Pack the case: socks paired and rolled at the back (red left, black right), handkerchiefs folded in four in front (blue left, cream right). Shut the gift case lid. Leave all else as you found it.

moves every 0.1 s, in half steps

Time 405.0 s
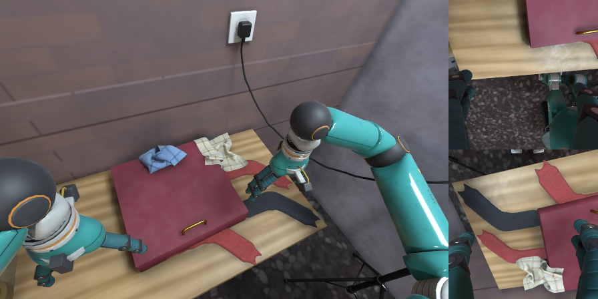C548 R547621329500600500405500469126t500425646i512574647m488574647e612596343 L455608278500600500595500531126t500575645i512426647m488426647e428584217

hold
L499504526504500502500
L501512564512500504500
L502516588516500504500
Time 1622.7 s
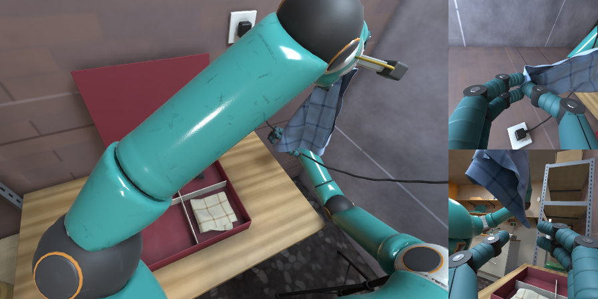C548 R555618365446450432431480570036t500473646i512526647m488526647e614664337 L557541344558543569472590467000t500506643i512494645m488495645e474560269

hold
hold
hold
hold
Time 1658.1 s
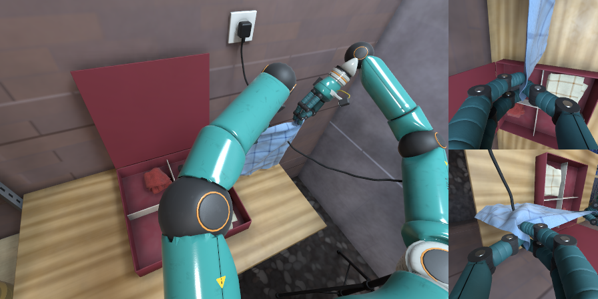C548 R573613389449581471429441461000t500496646i512504648m488503647e642597351 L525613365486595528542531415000t500505646i512494648m488499647e498564283

R506522490 L502522490498500500500
R506520486 L506520486496500498500
R506520486 L506520486496500498500e494498498
R506520486 L506520488496500498500e496498498
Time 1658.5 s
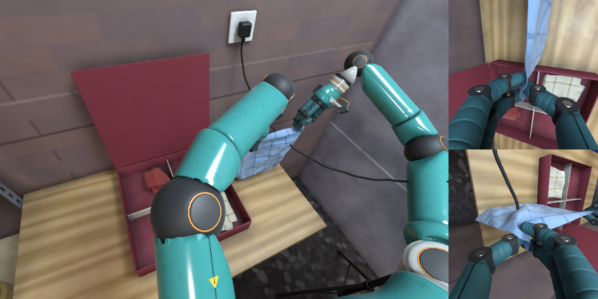C548 R574617387449581472429441461000t500496646i512504648m488503647e647598349 L526617363487596526542529414000t500505646i512494648m488499647e496565283

R508522484 L508520486496500498500
R510522482 L510522482496500498500
R510520480 L510522480496500498500
R510520480 L510522480494500498500
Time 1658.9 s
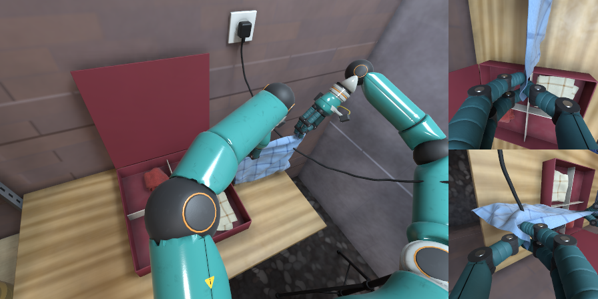C548 R576622383449581472429441461000t500496646i512504648m488503647e652599346 L528622359489597523543526413000t500505646i512494648m488499647e494565282

R510522478 L510520478494500498500
R513522476 L513522476496500498500
R513522476e528486479 L513522476496500496500
R513524476 L513524476
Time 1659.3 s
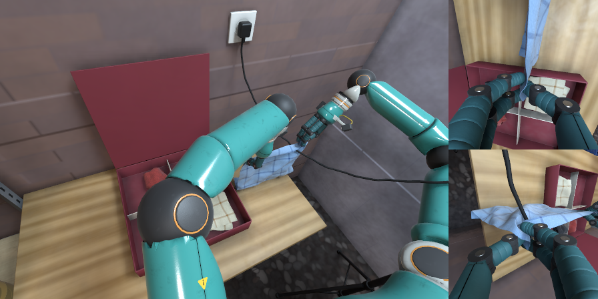C548 R578627378449581472429441461000t500496646i512504648m488503647e659597342 L530627354490598520543522413000t500505646i512494648m488499647e492566282

R513522474 L513524474494500498500
R515522472 L513522472494500498500
R515522472 L513522472496500498500e494494496
R515522472 L513522472496500498500e496494494
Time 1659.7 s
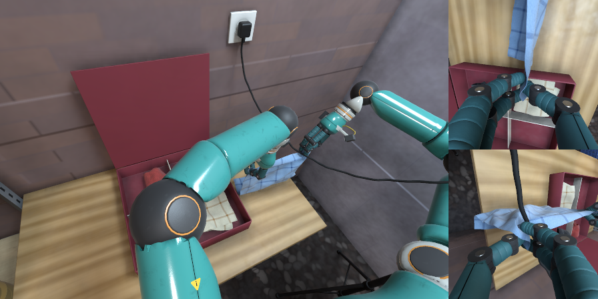C548 R581632372448581472429441461000t500496646i512504648m488503647e664594337 L533632348492598517544519412000t500505646i512494648m488499647e490566281

R515522470 L515522472
R515524470 L515522472
R515520470 L513520472
R515520472 L511520472
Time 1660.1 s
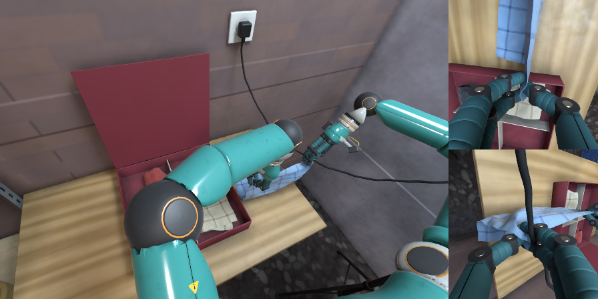C548 R584636367449581472429441461000t500496646i512504648m488503647e669589331 L536636343493598516543517412000t500505646i512494648m488499647e489565280

R510512484 L506514482
hold
R500502500
hold
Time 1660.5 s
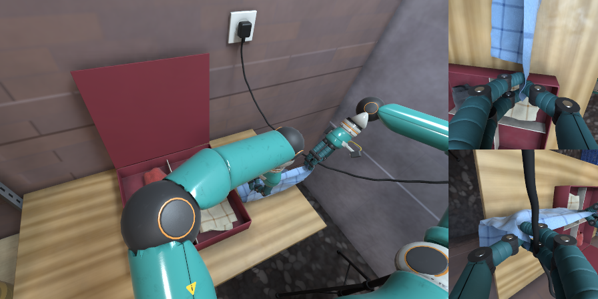C548 R585638364448581472429441461000t500496646i512504648m488503647e670587329 L537639340493598516544517412000t500505646i512494648m488499647e489565280

hold
R504502490500496498500 L508504488
R510508482500494498500 L512510478
R514510478502494498500 L513510474
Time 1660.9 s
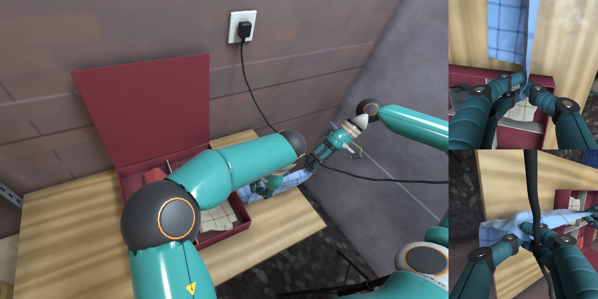C548 R586639362450581470430442459000t500496646i512504648m488503647e671586328 L538640338493599516544517412000t500505646i512494648m488499647e489565280

R512512478502492498500 L513510474
R510512480500492500500 L511512476e492508502
R508512482500494500500 L508514480e490514506
R508514484500494500500 L508516482
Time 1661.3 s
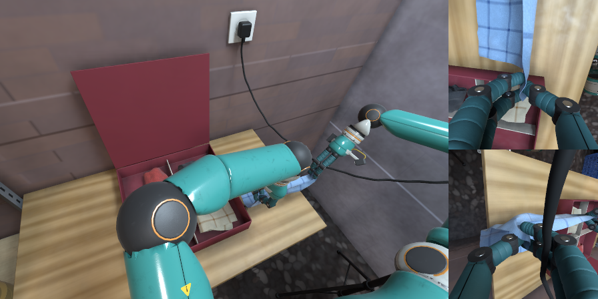C548 R589642358452582469432442455000t500496646i512504648m488503647e672584326 L541642333493598516544517412000t500505646i512494648m488499647e487566280

R508516482500492500500 L508516482
R508522482 L508522480
R506526484500496498500 L508526482
R502526492 L504526494
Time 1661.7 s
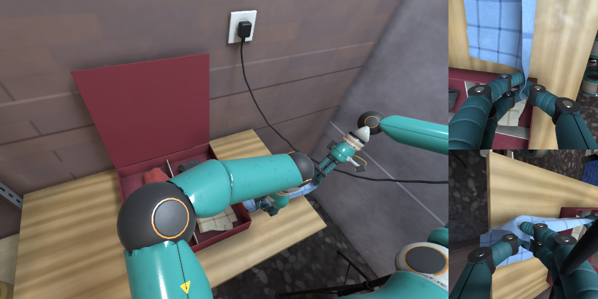C548 R590646353454582467433443452000t500496646i512504648m488503647e672582325 L543647328493598516544517412000t500505646i512494648m488499647e487566280

R500522502500498500500 L498524504
R500512506 L498514506
R500504504
hold
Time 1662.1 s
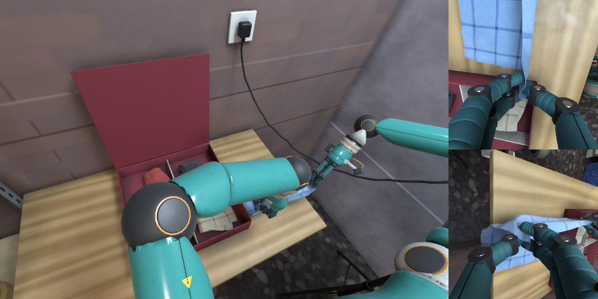C548 R590650354454582466434443451000t500496646i512504648m488503647e672584326 L542650329493598516544517412000t500505646i512494648m488499647e487568282

hold
R496500508 L496500510
R492500516500502500500 L492498518498500500500
R492502518 L492500522
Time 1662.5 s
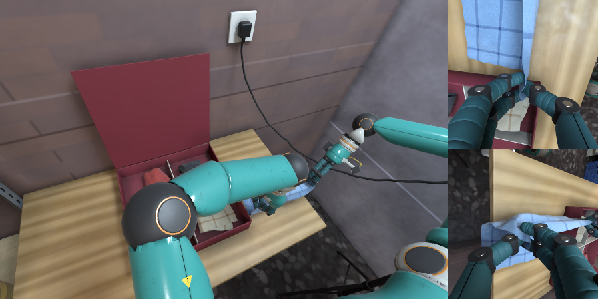C548 R589650356453582467434443452000t500496646i512504648m488503647e671585327 L541650332493599515544516412000t500505646i512494648m488499647e487569282

R494502520500502500500 L491502524498500498500
R494502522500504500500 L489502526498500498500
R493504526498506502500 L489502530496500498500
R493506528 L491504532
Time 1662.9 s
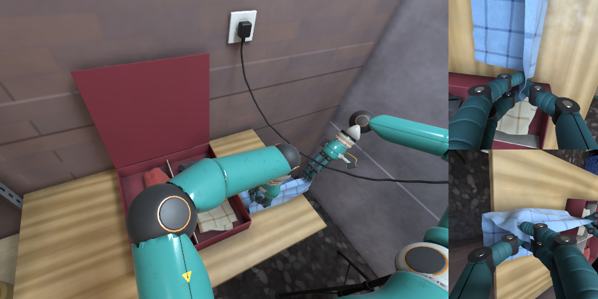C548 R588650360452581467433442454000t500496646i512504648m488503647e670588330 L540650337494599513544514411000t500505646i512494648m488499647e487572284

R495508528500504502500 L491508532496500498500
R493510528500506502500 L491510530496500498500
R493514528498506504500 L491512530494500498500e512518512
R493516526498504504500 L491514530494500498500e514520512
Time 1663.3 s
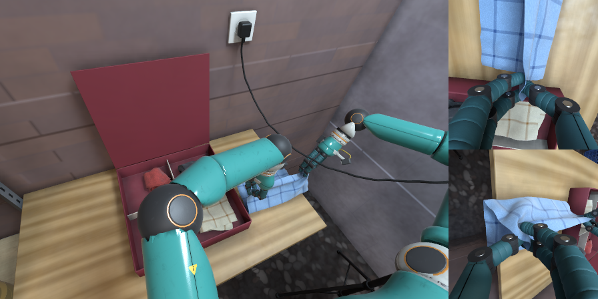C548 R586653367449580468432440458000t500496646i512504648m488503647e668593333 L538652344496600509544509411000t500505646i512494648m488499647e489577286

R495516526498504504500 L491514530494500498500e512524512
R495514524498504504500 L491514526496500498500e510524512
R496512522500506502500 L494512522498500498500e508518508
R496514518500506502500 L494516520496500498500e512522510
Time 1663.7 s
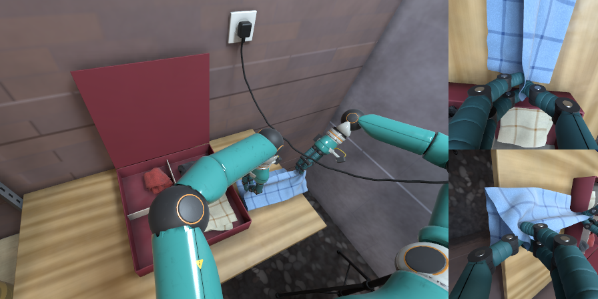C548 R585656372446578469432438461000t500496646i512504648m488503647e667597336 L536656349498600505544505410000t500505646i512494648m488499647e491582289

R496512518498504502500 L496514520496500498500
R496514518498504502500 L496512520496500498500
R496514518500506504500 L494514518496500498500
R496518518498506504500 L494518520496500498500
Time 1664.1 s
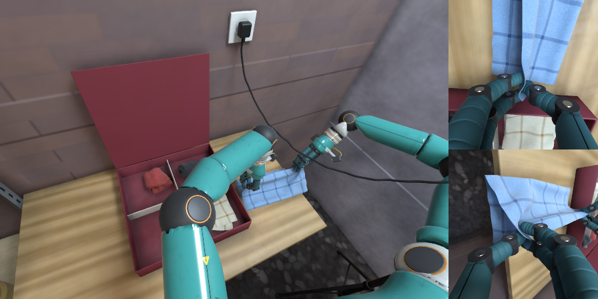C548 R584659376443576470433436464000t500496646i512504648m488503647e665600338 L535659354499600502544502410000t500505646i512494648m488499647e494587291

R496520518498504504500 L494520522494500498500
R496522518498504504500 L493522524494500498500
R496522520498504504500 L494520522494500498500
R496520516498504504500e492510506 L494518518496500498500
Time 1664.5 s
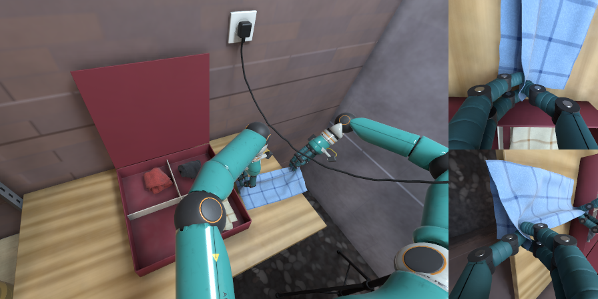C548 R583663380440574470433433467000t500496646i512504648m488503647e663604340 L534663358501600497544497410000t500505646i512494648m488499647e499594294

R496518512498506504500 L494518516496500498500
R496514512500506504500 L496516516496500498500
R498514512498504504500 L498514514
R498508508 L500508508
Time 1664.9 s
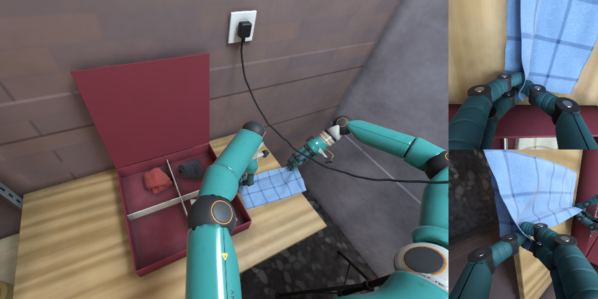C548 R583667383437572471434431470000t500496646i512504648m488503647e662606341 L533666361503600495544494411000t500505646i512494648m488499647e504599295

L500504502500500500500
L498500500
R500500500
hold
hold
